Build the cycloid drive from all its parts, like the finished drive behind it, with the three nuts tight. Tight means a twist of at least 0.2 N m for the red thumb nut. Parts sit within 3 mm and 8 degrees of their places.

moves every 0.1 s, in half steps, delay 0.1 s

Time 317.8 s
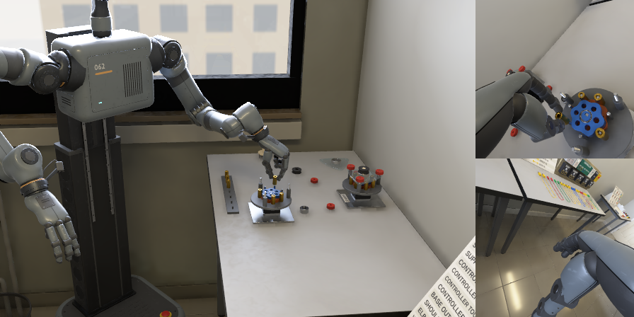C524 R396680531500600500571500429096t517487622i529606623m506607625r482607621e319572578 L539688650500600499402501522002t517467623i524442625m506456569r487459562e471661732

L498506504494500495500
L498508501
L500510500
L500510500
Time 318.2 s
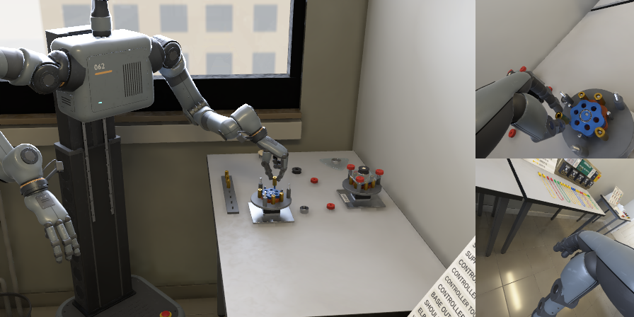C524 R396679531500600500571500429096t517487622i529606623m506607625r482607621e319572578 L538689650503600495402504522002t517467623i524442625m506456569r487459562e468661735

L500510500
L500510500
L500510500
L500510500
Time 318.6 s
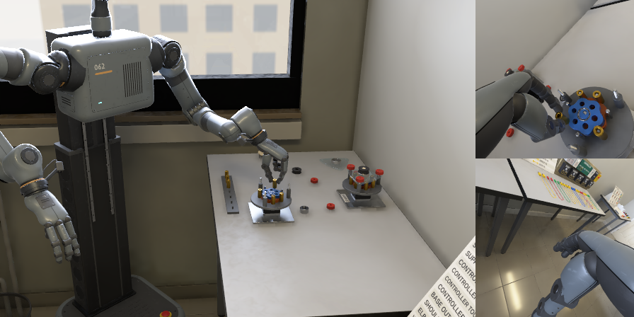C524 R396679531500600500571500429096t517487622i529606623m506607625r482607621e319572578 L539691650503600495402504522002t517467623i524442625m506456569r487459562e467661735

L500510500
L500500500
hold
hold
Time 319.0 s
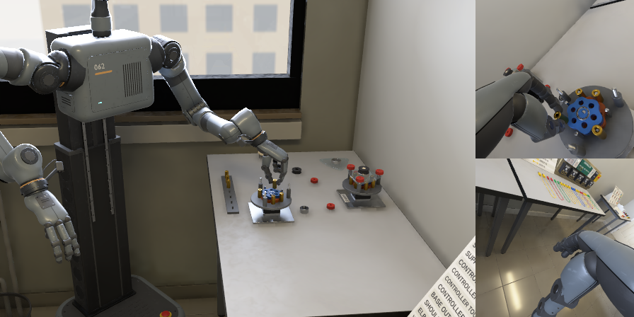C524 R396680531500600500571500429096t517487622i529606623m506607625r482607621e319572578 L539692650503600495402504522002t517467623i524442625m506456569r487459562e467662735

hold
hold
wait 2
L500500503
hold
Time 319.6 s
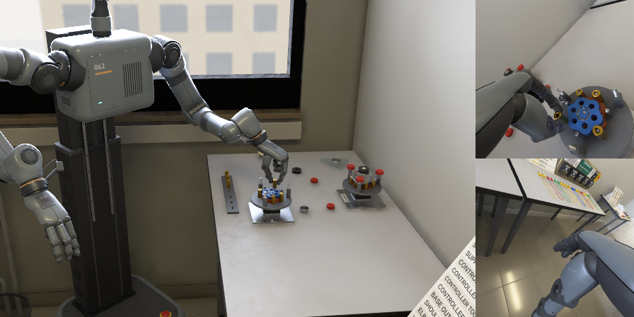C524 R396679531500600500571500429096t517487622i529606623m506607625r482607621e319572578 L539692650503600495402504522002t517467623i524442625m506456569r487459562e467662735

L498500501
L497502500
L499502498
L500502497
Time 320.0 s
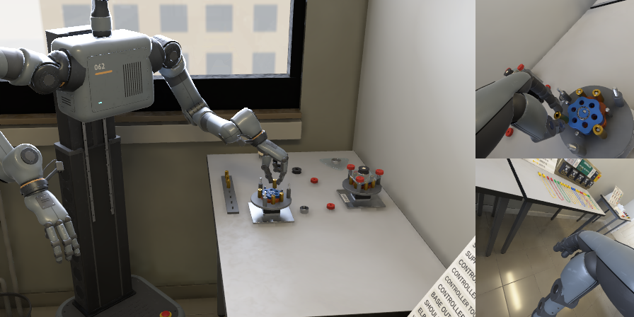C524 R396679531500600500571500429096t517487622i529606623m506607625r482607621e319572578 L538692650503600495402504522002t517467623i524442625m506456569r487459562e467662735

L502502499
L501502502
hold
L500502503
